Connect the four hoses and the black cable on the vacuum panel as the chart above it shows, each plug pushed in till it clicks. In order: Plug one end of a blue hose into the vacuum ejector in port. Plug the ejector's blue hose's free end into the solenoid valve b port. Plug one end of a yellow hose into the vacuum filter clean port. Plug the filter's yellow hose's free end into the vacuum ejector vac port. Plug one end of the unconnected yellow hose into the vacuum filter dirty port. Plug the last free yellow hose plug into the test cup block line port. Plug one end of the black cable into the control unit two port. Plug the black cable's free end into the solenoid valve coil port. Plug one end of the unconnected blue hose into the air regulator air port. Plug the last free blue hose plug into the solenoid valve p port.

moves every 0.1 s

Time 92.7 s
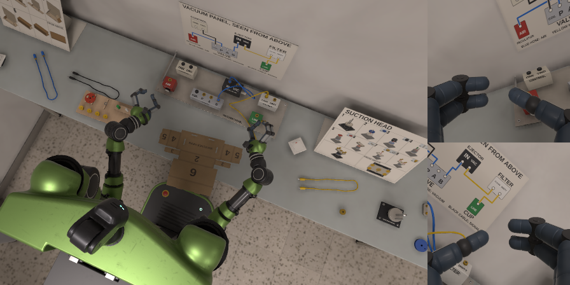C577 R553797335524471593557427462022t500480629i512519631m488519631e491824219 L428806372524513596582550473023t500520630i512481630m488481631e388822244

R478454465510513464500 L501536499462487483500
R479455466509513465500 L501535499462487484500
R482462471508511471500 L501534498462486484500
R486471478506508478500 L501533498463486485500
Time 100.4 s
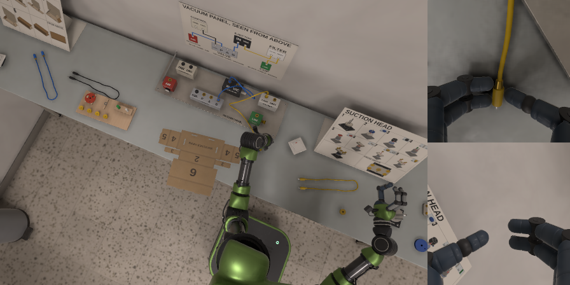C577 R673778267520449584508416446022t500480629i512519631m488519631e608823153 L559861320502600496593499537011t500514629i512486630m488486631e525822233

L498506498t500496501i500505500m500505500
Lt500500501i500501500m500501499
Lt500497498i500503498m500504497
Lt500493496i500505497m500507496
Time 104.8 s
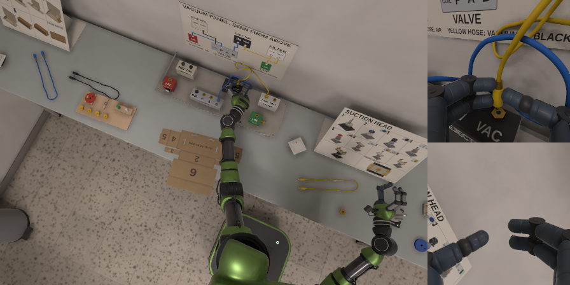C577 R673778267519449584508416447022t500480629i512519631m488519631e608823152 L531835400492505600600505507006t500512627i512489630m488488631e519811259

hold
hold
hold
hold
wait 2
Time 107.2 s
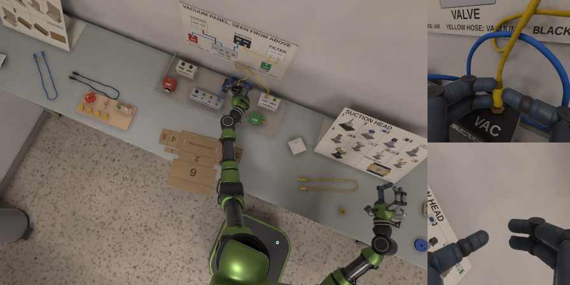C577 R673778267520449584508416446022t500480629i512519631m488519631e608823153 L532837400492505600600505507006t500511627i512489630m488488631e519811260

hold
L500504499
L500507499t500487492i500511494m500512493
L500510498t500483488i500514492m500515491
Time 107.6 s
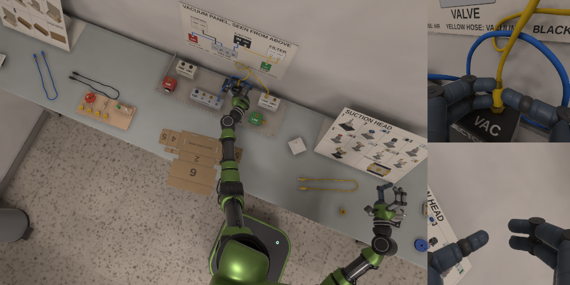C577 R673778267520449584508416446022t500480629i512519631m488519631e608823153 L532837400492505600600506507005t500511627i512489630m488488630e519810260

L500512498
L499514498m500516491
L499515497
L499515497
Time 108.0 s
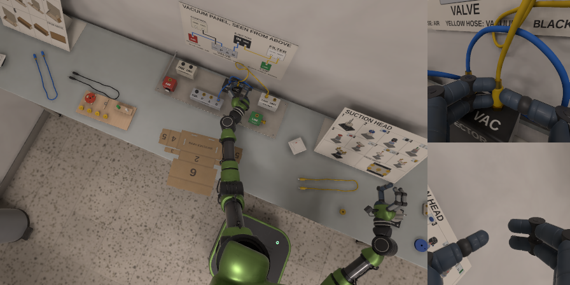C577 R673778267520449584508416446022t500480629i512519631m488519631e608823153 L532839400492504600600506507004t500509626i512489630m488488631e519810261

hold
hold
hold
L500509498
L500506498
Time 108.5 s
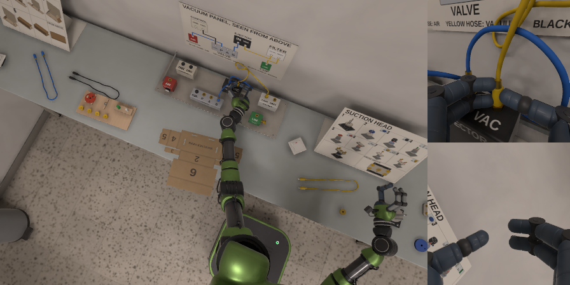C577 R673778267520449584508416446022t500480629i512519631m488519631e608823153 L532839400492504600600506507004t500509626i512489630m488488631e519810261

L500503499
L500501499t500486490
Lt500491494i500510494m500511493
Lt500502500i500500498m500501497
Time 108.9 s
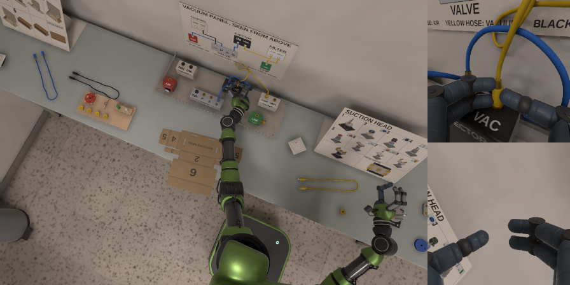C577 R673778267520449584508416447022t500480629i512519631m488519631e608823153 L532839400492505600600506507004t500510626i512488630m488488631e519810260

Lt500510503i500493500m500494499
Lt500511504i500492501m500493500
Lt500510504i500493501m500493501
Lt500504502i500497501
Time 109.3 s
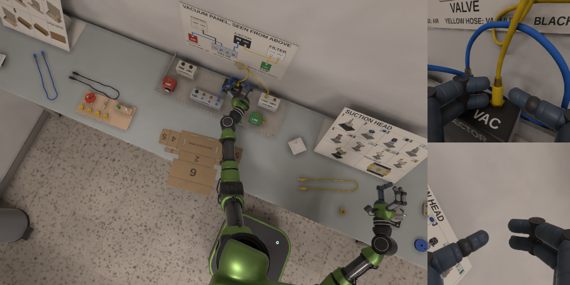C577 R673778267520449584508416447022t500480629i512519631m488519631e608823153 L532840400492505600600506507023t500521630i512481631m488481631e519810260

Lm500499500
L500497497t500499500
L500494491m500501500
L501491484
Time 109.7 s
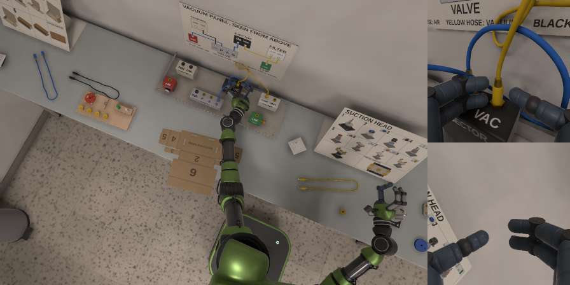C577 R673778267520449584508416447022t500480629i512519631m488519631e608823152 L532839399492505600600505507023t500521630i512480631m488480631e519811259

L502484474
L503477466
L504472455
L504471447
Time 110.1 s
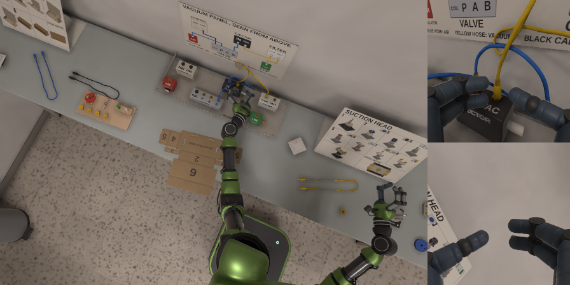C577 R673778267519449584508416447022t500480629i512519631m488519631e608823152 L533832388492506600600505507023t500520630i512480631m488481631e520817248

L504475445
L504480449
L503488464
L502493480
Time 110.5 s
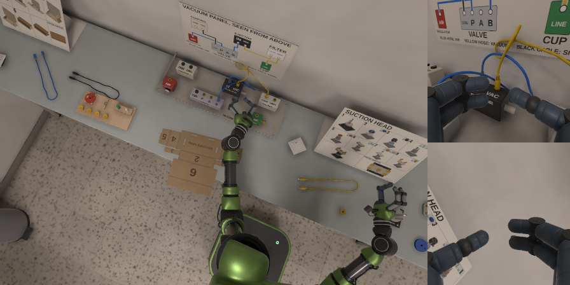C577 R673778267520449584508416446022t500480629i512519631m488519631e608823153 L534827373492506600600506507023t500520630i512480631m488481631e520822231

L501497492
hold
hold
hold
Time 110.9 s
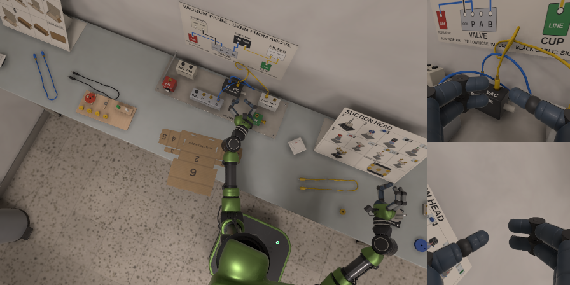C577 R673778267520449584508416447022t500480629i512519631m488519631e608823153 L534826373492505600600505507023t500520630i512480631m488481631e520823229

R501506497499500507500 L504490488504502506500
R502513496497501516500 L510481477509503513500
R502521495495502526500 L516469462515506522500
R503526494493503533500 L521459452520507528500
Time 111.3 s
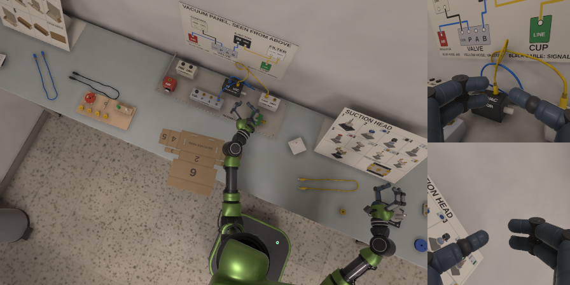C577 R674782267529456585523417449022t500480629i512519631m488519631e607822151 L537820365496495600598520505023t500520630i512480631m488481631e520823224

R503530493492504537500 L523453445523508532500
R503532493491505539500 L525451443525509533500
R503533493491507540500 L525450442525509534500
R502533493491508540500 L526450442525508534500
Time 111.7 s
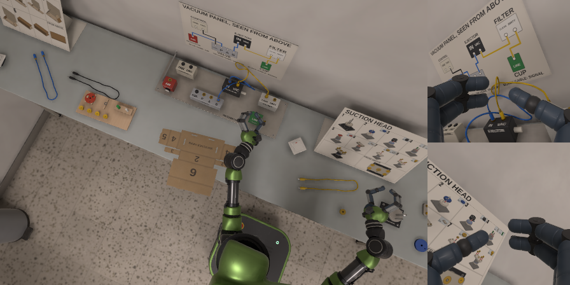C577 R675793265548480586553429454022t500480629i512519631m488519631e605821148 L545804348512470595585552505023t500520630i512480631m488481631e520824210

R501533492491509539500 L526450441525508533500
R500533492491510539500 L525450441526508533500
R499532491491512539500 L525449441526508533500
R498532490491513539500 L524451443526507532500
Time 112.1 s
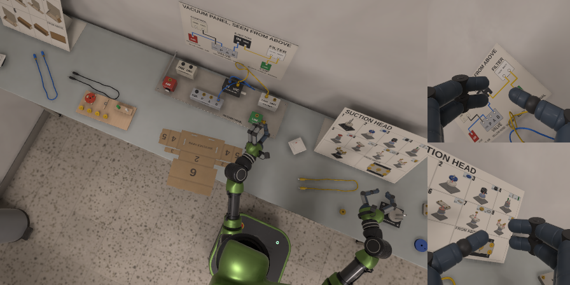C577 R676804262559511580574452453022t500480629i512519631m488519631e606821147 L554788329533454582562576517023t500520630i512480631m488481631e519824198

R498531490491514538500 L520459452522506527500
R497532489491515537500 L515469463517504520500
R496532489490516537500 L509481477511503512500
R495532489490518537500
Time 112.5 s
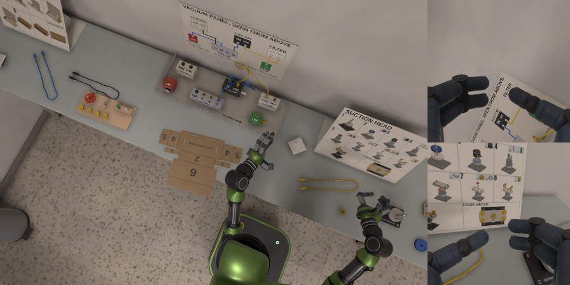C577 R675815259560543567580478443022t500480629i512519631m488519631e607822148 L559779318548449572546584529023t500520630i512480631m488481631e519823192

R494532489489519536500
R493530489490519534500
R494525490491516528500 L500499499
R495519492493513522500
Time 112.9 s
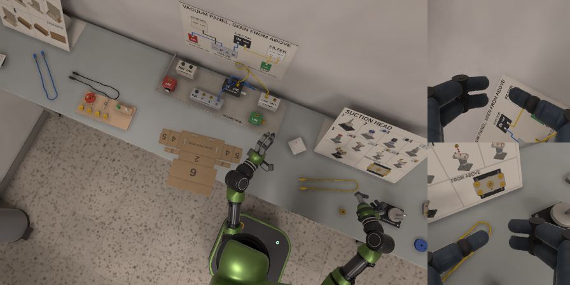C577 R673825255551569551571499430022t500480629i512519631m488519631e611823152 L559778317548449571545584530023t500520630i512480631m488481631e519823192

R497511494
hold
hold
hold
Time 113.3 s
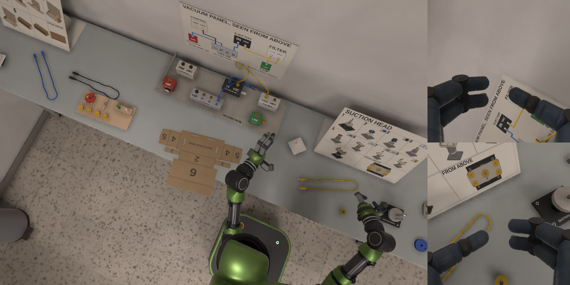C577 R673827254548575546568502426022t500480629i512519631m488519631e612823153 L559778317548449571545584530023t500520630i512480631m488481631e519823192

hold
hold
hold
R500500499
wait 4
B500506500
B500517501
B500531502
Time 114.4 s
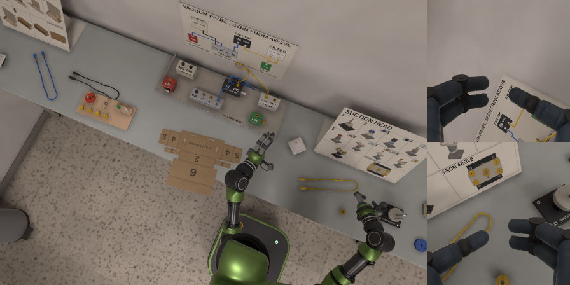C577 R671828255547575546568503426022t500480629i512519631m488519631e609823154 L558778318549449571545584530023t500520630i512480631m488481631e516823193

B501542502
B501551502
L496500501500500500500 B501558503
B501563504
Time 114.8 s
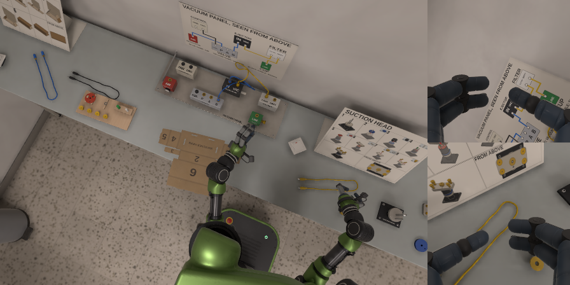C577 R650827265547575546568502427022t500480629i512519631m488519631e590823163 L536778327548449571545584530023t500520630i512480631m488481631e497823201

B501565503
B501564503
L499500499 B500561503
B500555503
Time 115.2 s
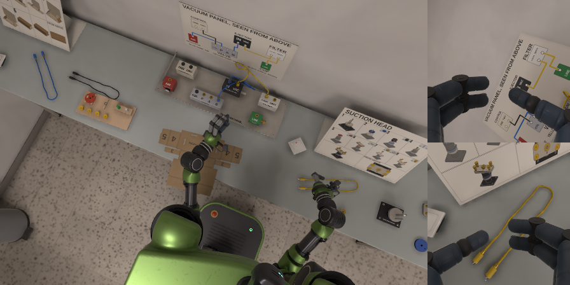C577 R624827277547575547569502428022t500480629i512519631m488519631e566823175 L510778338547449572545584531023t500520630i512480631m488481631e472823212

R501500498500500501500 B501547502
B501537502
B500525502
B500512501
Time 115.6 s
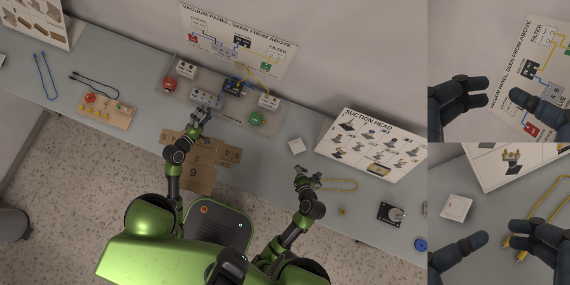C577 R608827285546575547569502428022t500480629i512519631m488519631e551823182 L493779345547449572545584531023t500520630i512480631m488481631e457823218

hold
hold
hold
hold
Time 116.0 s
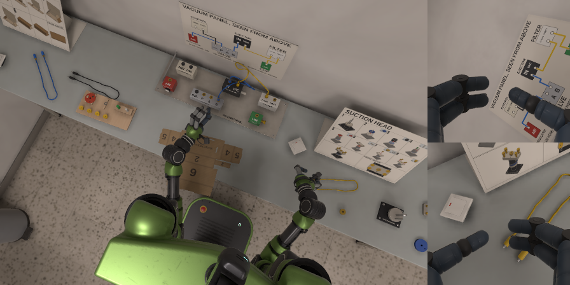C577 R609828284546575547569503428022t500480629i512519631m488519631e550823182 L494778344547449572544584531023t500520630i512480631m488481631e456823218

hold
hold
hold
hold
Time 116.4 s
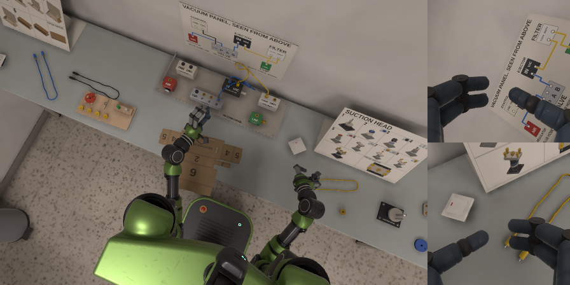C577 R608827285546575547569503428022t500480629i512519631m488519631e550823182 L493778345547449572544584531023t500520630i512480631m488481631e456823218

R501504495498505505500
R502509492496510511500
R502516488493516518500
R503520485491521523500
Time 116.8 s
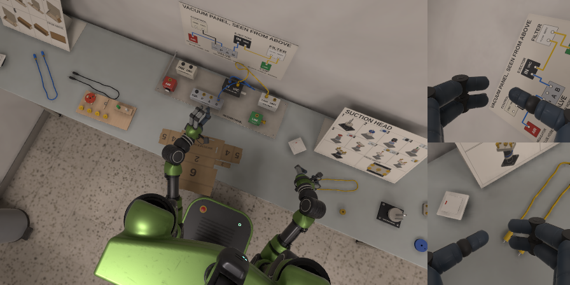C577 R609830283542581541563506422022t500480629i512519631m488519631e551823183 L494778345547449572544584531023t500520630i512480631m488481631e456823218

R503523483490525526500
R503525482489527527500
R503524482489527527500
R502524482488528526500
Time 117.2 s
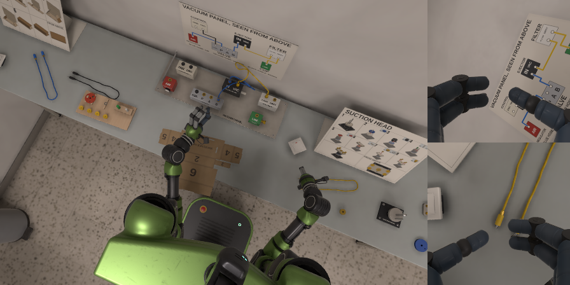C577 R609838277525594521536511408022t500480629i512519631m488519631e553824188 L494778345547449572544584531023t500520630i512480631m488481631e456823218

R502523482488528526500
R501523483488528525500
R501519485490523520500
R501514489492518515500
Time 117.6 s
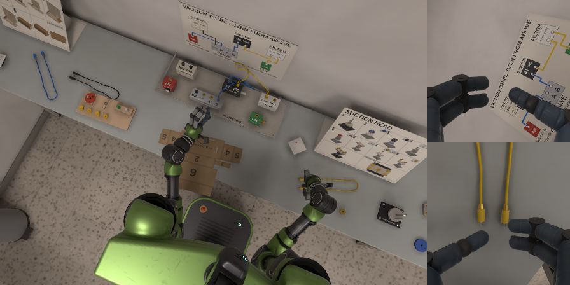C577 R609846271502600505505505400022t500480629i512519631m488519631e556824192 L494778345547449572544584531023t500520630i512480631m488481631e456823218

R501508493495511509500
hold
R499501498
hold
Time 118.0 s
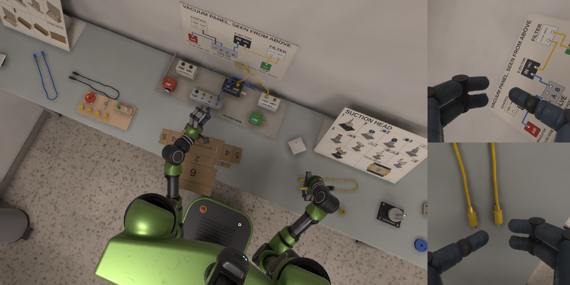C577 R610848270494600501496500400022t500480629i512519631m488519631e557824193 L494778345547449572544584531023t500520630i512480631m488481631e456823218

hold
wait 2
R501508499
R502516499
R504523499
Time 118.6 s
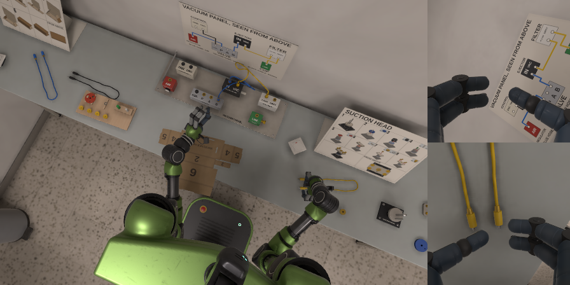C577 R610850270494600500496500400022t500480629i512519631m488519631e557824193 L494778345547449572544584531023t500520630i512480631m488481631e456823218

R504525499
R503525499
R501523499500500499500t500504501i500496500m500495500
R500519499i500495500
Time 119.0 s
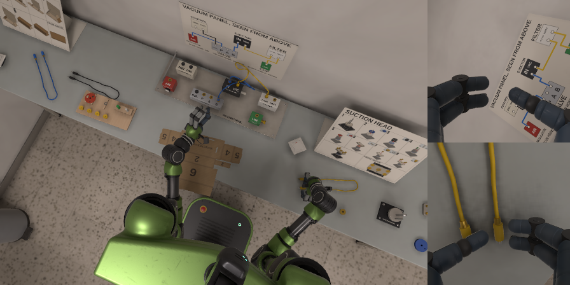C577 R611858270494600500496500400021t500480629i512518631m488518631e556824192 L494778345547449572544584531023t500520630i512480631m488481631e456823218

R499515498t500505500i500495500m500495500
R499510498t500505500i500495500m500494500
Rt500505500i500495500m500495500
Rt500504501i500495500m500497500
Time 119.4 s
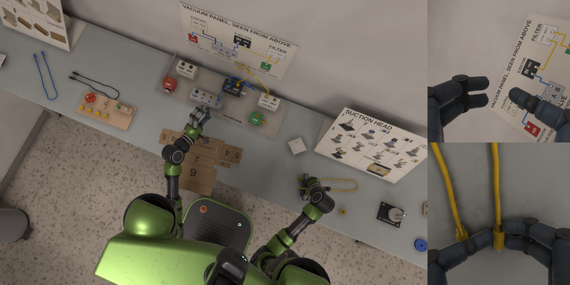C577 R611861270496600501496501400008t500487628i512512631m488512631e555824191 L493778345547449572544584531023t500520630i512480631m488481631e456823218

Rt500499501i500499500m500499499
R499505497499500501500t500502498i500498498m500496497
Rt500506496i500495497m500493496
Rt500509495i500494496m500491495
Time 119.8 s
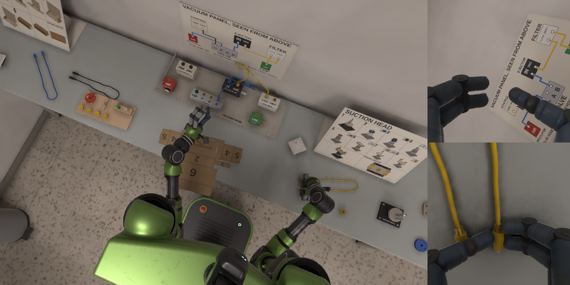C577 R611861270495600501496500400007t500487627i512511629m488511630e555824191 L493778345547449572544584531023t500520630i512480631m488481631e456823218

Ri500494497m500492496
R499502499
R499496499
R498489499500499500500
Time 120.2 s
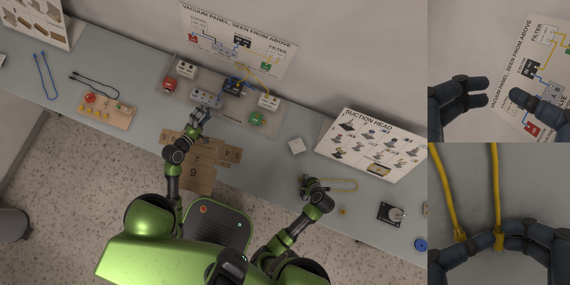C577 R611861269495600500496500400006t500488627i512511629m488511630e555824191 L494778345547449572544584531023t500520630i512480631m488481631e456823218

R493484501503495495500
R487481503507490490500
R477480505512484484500
R470477508516479479500
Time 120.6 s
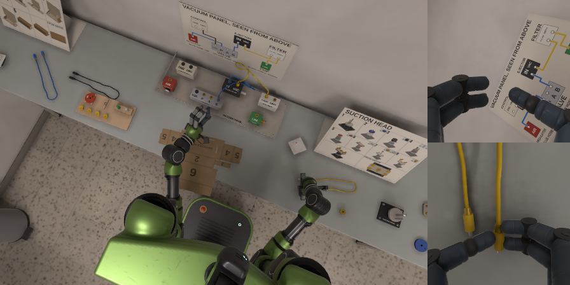C577 R607855271506600508508507401006t500488627i512511629m488511630e552824187 L494778345547449572544584531023t500520630i512480631m488481631e456823218

R466475508518476476500
R464473508519474474500
R463472507520474474500
R464471506521474474500
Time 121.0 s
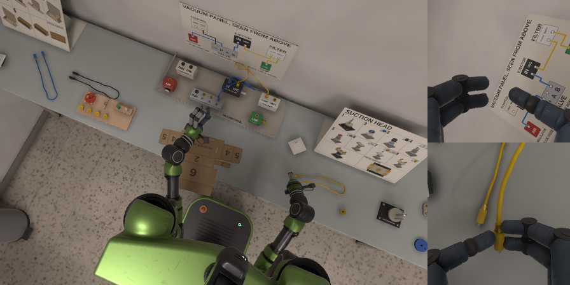C577 R596847274527591532539520410006t500488627i512511629m488511630e544820172 L494778345547449572544584531023t500520630i512480631m488481631e456823218

R464470503521475475500
R466469501522476475500
R468469499522478477500
R471470498522480478500
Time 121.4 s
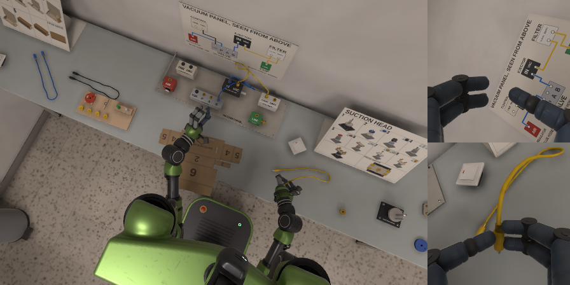C577 R586837276537571559566525429006t500488627i512511630m488511630e539813155 L494778344547449572544584531023t500520630i512480631m488481631e456823218

R473472498521482480500
R474473499521483481500
R473475505521483482500
R471478514521482482500
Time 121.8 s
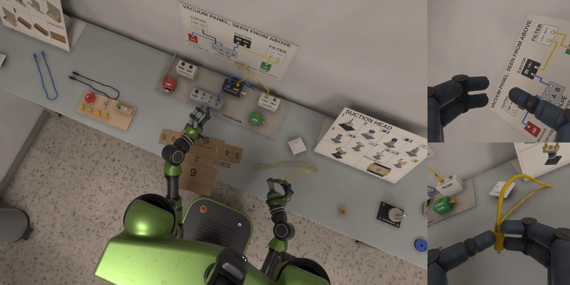C577 R577828277536548580583523449006t500488627i512511630m488511630e536807145 L493778344547449572544584531023t500520630i512480631m488481631e456823218

R467485532521480483500
R465492549520479485500
R465500563517480487500
R468505571514482489500
